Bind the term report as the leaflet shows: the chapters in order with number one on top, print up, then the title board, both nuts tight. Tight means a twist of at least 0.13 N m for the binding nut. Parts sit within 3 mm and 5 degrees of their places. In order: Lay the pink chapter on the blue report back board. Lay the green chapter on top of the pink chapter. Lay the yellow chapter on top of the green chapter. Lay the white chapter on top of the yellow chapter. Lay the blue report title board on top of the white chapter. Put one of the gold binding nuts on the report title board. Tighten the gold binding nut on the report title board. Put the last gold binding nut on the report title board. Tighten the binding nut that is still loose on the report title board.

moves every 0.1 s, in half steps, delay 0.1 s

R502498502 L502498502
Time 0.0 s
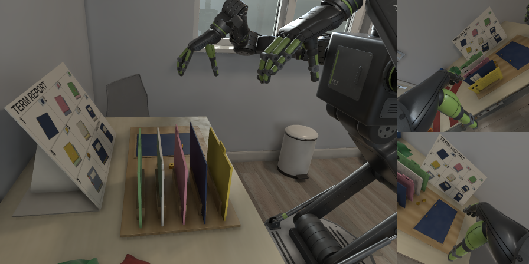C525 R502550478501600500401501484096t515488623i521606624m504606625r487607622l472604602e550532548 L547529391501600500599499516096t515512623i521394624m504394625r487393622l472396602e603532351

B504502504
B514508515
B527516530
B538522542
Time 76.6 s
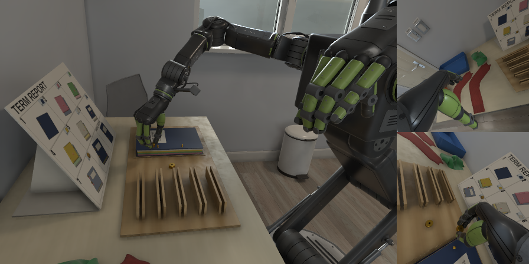C525 R470596440499600500439499421012t515532624i523558626m506559625r490541557l478541552e516520523 L548528337501600500592499539096t515512623i521394624m504394625r487393622l472396602e619529317

R512506536502490498500e513502528
R507506519
hold
hold
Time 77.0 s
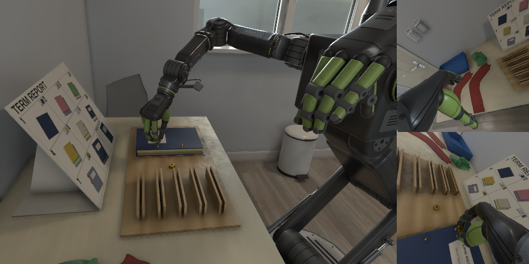C525 R473597449500600500447500415012t514532624i523558626m506559625r490543556l478542551e519521531 L548528337501600500592499539096t515512623i521394624m504394625r487393622l472396602e619529317

hold
R501504496
R502512489
R503512491
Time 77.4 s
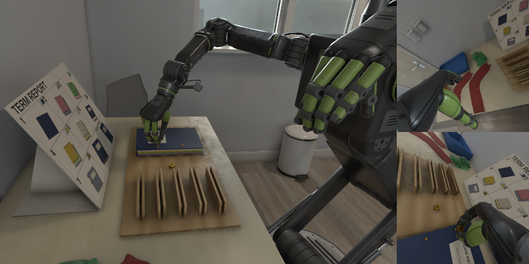C525 R473598448500600500447500415012t514532624i523558626m506559625r490543556l478542551e519521530 L548528337501600500592499539096t515512623i521394624m504394625r487393622l472396602e619529317

R502508498
R500506502
R500506502
R502506502
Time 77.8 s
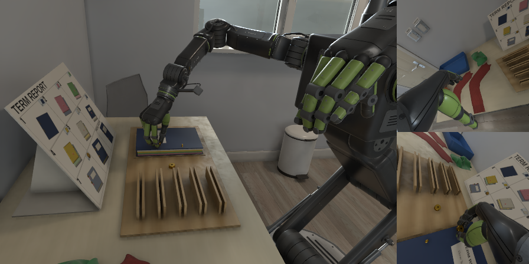C525 R473600447500600500446500416012t514531624i523558626m506559625r490543556l478542551e518522529 L548528337501600500592499539096t515512623i521394624m504394625r487393622l472396602e619529317

R502506502500502500500
R502502502500522500500e500504502
R502500502500544500500e501514506
R502500502500558500500
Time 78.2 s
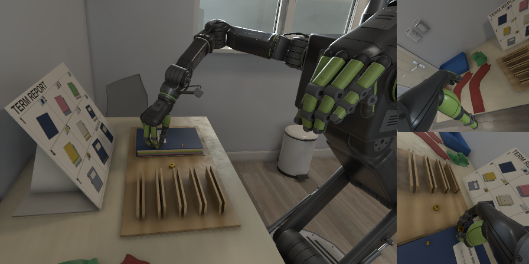C525 R473601447500600501438501422012t514531624i523557625m506559625r490543556l478542551e518523529 L548528337501600500592499539096t515512623i521394624m504394625r487393622l472396602e619529317

R502500502500568500500
R502500502498576500500
R502500502498586500500t503512496m500494497
R502500502500602500500
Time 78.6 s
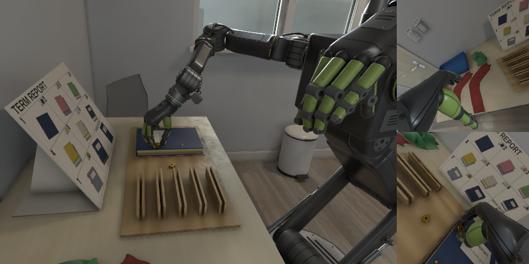C525 R473601447500600500407500463012t513532624i523557625m506560625r490543556l478542551e517526527 L548529337501600500592499539096t515512623i521394624m504394625r487393622l472396602e619529317

R502500502500614500500
R502500502500618500500
R504500501500618498500
R504500501502618498500e487518397
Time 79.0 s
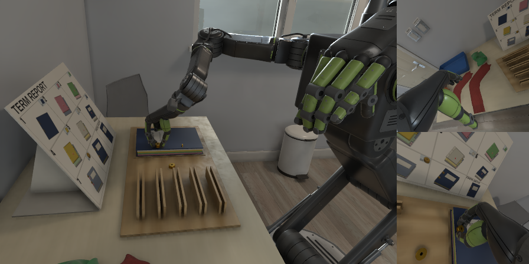C525 R472601447500600499410500544012t514532624i523558626m506560624r490543556l478542551e512529511 L548529337501600500592499539096t515512623i521394624m504394625r487393622l472396602e619529317

R504500501502620498500
R507500503502620498500e502504402
R507500503500618498500e506488406
R504500501500620500500t502511497i499492497e513496411
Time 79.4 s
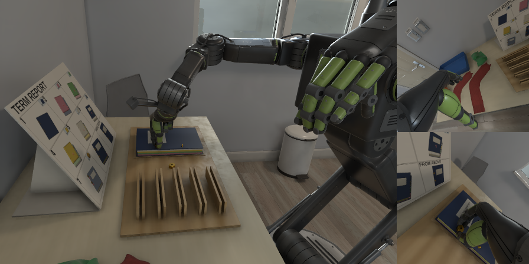C525 R472601448500600500478500597012t515532624i523558626m506559624r490543556l478542551e511532490 L548528337501600500592499539096t515512623i521394624m504394625r487393622l472396602e619529317

R504498501500612500500
R504498501498594498500
R504500501498568498500t501507498i499496498m500497499
R505500503498534498500t500501500i499499500m500499500
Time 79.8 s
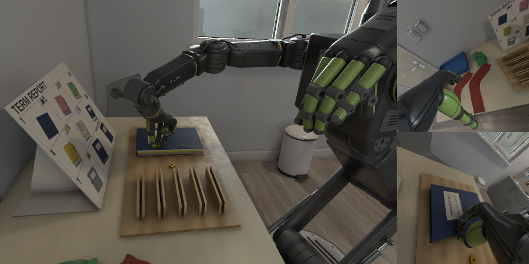C525 R473601448500600500552500585012t515531624i524558625m506559624r490543556l478542551e513534475 L548529337501600500592499539096t515512623i521394624m504394625r487393622l472396602e619529317

R502498502500508500500t500499500i500502500m500502500
R502498502t500497500i500504500m500504500
Rt500494500i500510500m500507500r500499501l500499501
Rt500494500i500510500m500507501r500499502
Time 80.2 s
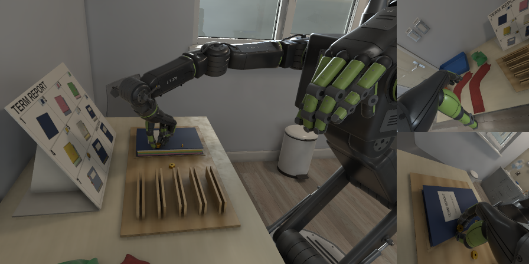C525 R473601448500600501559500581018t515529624i524561625m507562624r490543556l478542551e514536473 L548528337501600500592499539096t515512623i521394624m504394625r487393622l472396602e619529317

Rt500498500i500506500r500498506l501498505
R501498504i500501500r500499504l501499503
Rr500498504l501499506
Rr500498503
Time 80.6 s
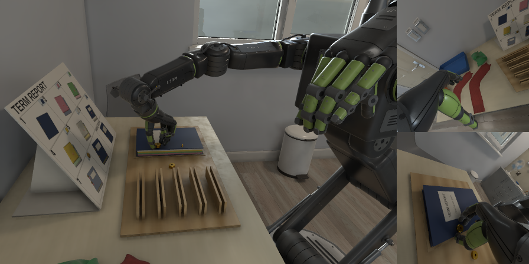C525 R473601448500600501559500581028t515525624i524569626m507568625r490541561l478540555e514536473 L548529337501600500592499539096t515512623i521394624m504394625r487393622l472396602e619529317

Rr500499503l500499504
Rr500500502l500500502
hold
R501498504500488500500r500501501
R501494504500460500500r500501501
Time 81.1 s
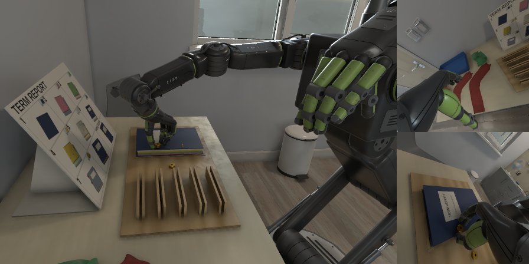C525 R473601448500600501559500581028t515525624i524568626m507568625r490539565l478539560e514536473 L548529337501600500592499539096t515512623i521394624m504394625r487393622l472396602e619529317

R501492504500430500500r500501501
R501496504500404500500r500500501
R500498502500390500500
R502498502500384500500
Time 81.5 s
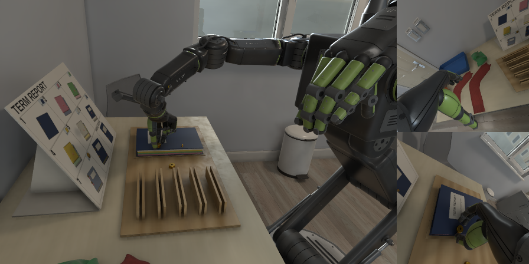C525 R473601448500600500515500599028t515525624i524568626m507568625r490540566l478539560e512530480 L548529337501600500592499539096t515512623i521394624m504394625r487393622l472396602e619529317

R502498502500384500500
R502498502500382500500
R504498499500382500500e506464582
R504498499500384500500
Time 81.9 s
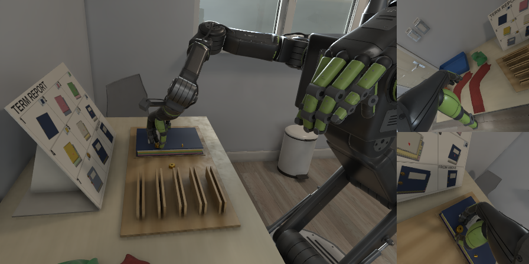C525 R472601448500600500433500574028t515525624i524568626m507568625r490540566l478539560e511522496 L548529337501600500592499539096t515512623i521394624m504394625r487393622l472396602e619529317

R502498502500384500500
R502498502500382500500e519508602
R503498504500388500500
R501498504498404502500
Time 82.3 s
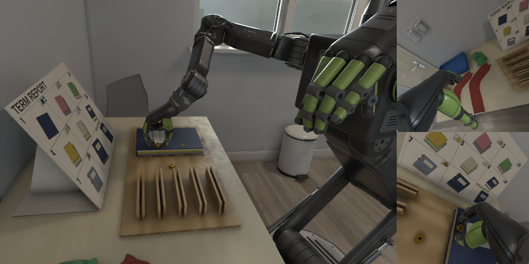C525 R473601447501600501400501495028t515525624i524568626m507568625r490540566l478539560e514519516 L548528337501600500592499539096t515512623i521394624m504394625r487393622l472396602e619529317

R500498502498418500500
R500500502500426500500
R498498502500438500500
R498498502498450500500
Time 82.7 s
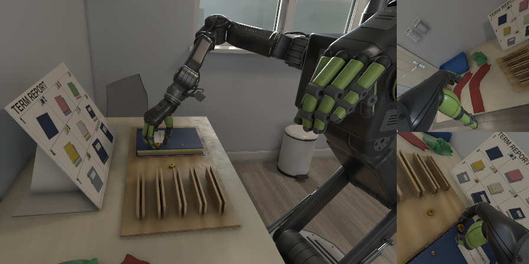C525 R474601448500600501424501435028t515525624i524568626m507568625r490540566l478539560e518518527 L548528337501600500592499539096t515512623i521394624m504394625r487393622l472396602e619529317

R498498500498460500500t500504500i500494500m500495500
R498498502500478500500
R500498502500492500500t500504500i500494500m500495500
Rt500504500i500494500m500495500
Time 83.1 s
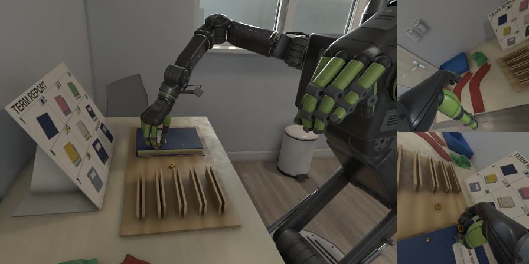C525 R473601448500600500446500416021t515528624i524564626m507564625r490540566l478539560e518518527 L548528337501600500592499539096t515512623i521394624m504394625r487393622l472396602e619529317

Ri500494500m500495500
Rt500504500i500493500m499500500
Rt499500500i499497499m500498499
Rt500505498i499496498m500496498r500500499l500500499
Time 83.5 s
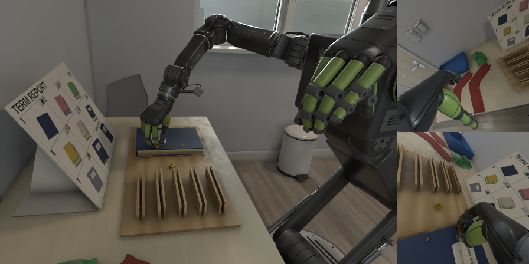C525 R473601448500600500447500415014t515531624i525559626m506561626r490540566l478539560e518518528 L548529337501600500592499539096t515512623i521394624m504394625r487393622l472396602e619529317

Rt501510497i498494497m500493497r500500497l501500497
Rt502513496i498491497m499492497
R502498502500506500500r500500497l501501497e500506502
R502498502500524500500r500500497l501500498e501508504
R502500502500540500500t501509498i498494498m500494498r500500497l500500498e501514508
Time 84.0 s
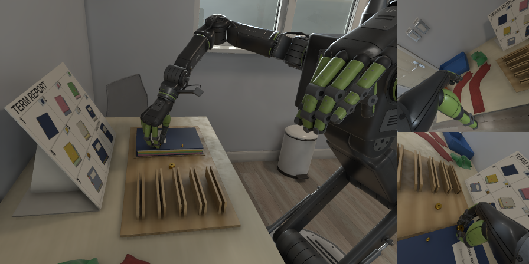C525 R473601448500600500445500416012t515533624i524558626m506560625r490540563l479540557e518519528 L548529337501600500592499539096t515512623i521394624m504394625r487393622l472396602e619529317

R502500502500552500500r500500497l500500498e499530508
R503500504500570500500t501510497i498493497r500500497l500500498
R501498504500584500500t502512496i499492497m500492497l500501498
R500500502500594500500i499491497r500501498l500501498
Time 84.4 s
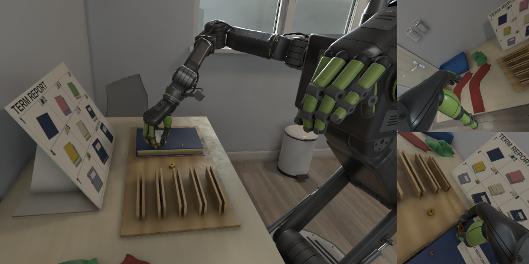C525 R473601448500600500417500444012t515533624i524559626m506561626r490540559l479540554e518524528 L548528337501600500592499539096t515512623i521394624m504394625r487393622l472396602e619529317

R500500502500608500500l500501498
R500498502500616500500m500493497
R500498502500618500500t501512496r499501499l500501499
R501498504500620500500
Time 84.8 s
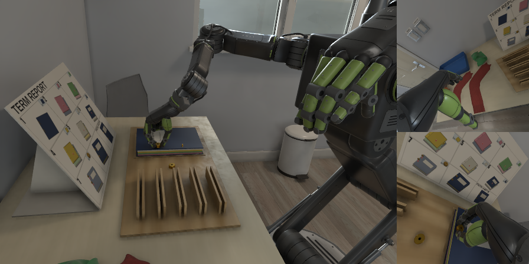C525 R473601448500600500401500517012t515533624i525558626m506560625r491541557l478541552e513526515 L548528337501600500592499539096t515512623i521394624m504394625r487393622l472396602e619529317

R503498504500618500500
R503498504500618500500t501513496r500502499
R503500504500618498500e502506404 Le500502500
R503500506500616498500
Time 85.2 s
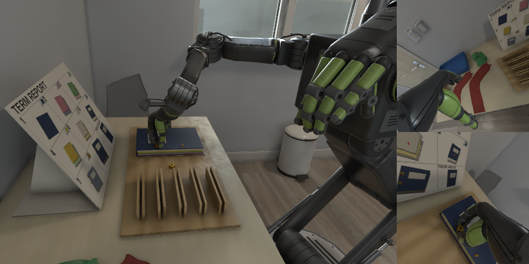C525 R473601448500600499452500588012t515532624i524558625m507560625r490542556l478542551e510532495 L548529337501600500592499539096t515512623i521394624m504394625r487393622l472396602e619529317

R503498506500616500500
R503498504500608500500e513506423
R503498504500592500500
R501496504498562500500t501507498i499497499m500498499
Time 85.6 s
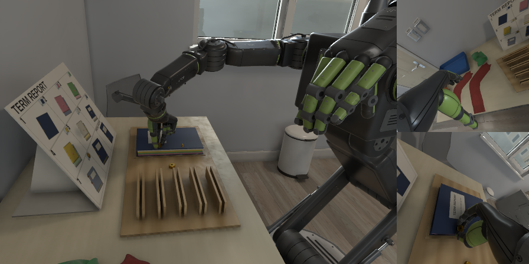C525 R473601448500600500534499594012t515531624i524558625m506558625r490543556l478542551e513533477 L547529337501600500592499539096t515512623i521394624m504394625r487393622l472396602e619529317

R501498504498528500500t501500500i500501500m501500500
Rt500498500i500503500m500503500
Rt500496500i500504500m500504500
Rt500493500i500510500m499508500r500499502l500499501
